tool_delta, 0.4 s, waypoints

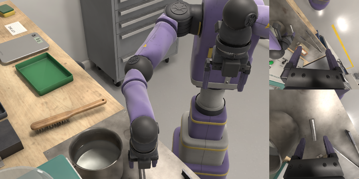R 14 687 476, -1 98 17, 100 0 6, 51. L 198 438 518, 0 100 0, 99 0 -13, 68. Camera 748, -1 66 75, 100 1 0

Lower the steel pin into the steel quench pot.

R501500509502500500492 L500500500500500500500
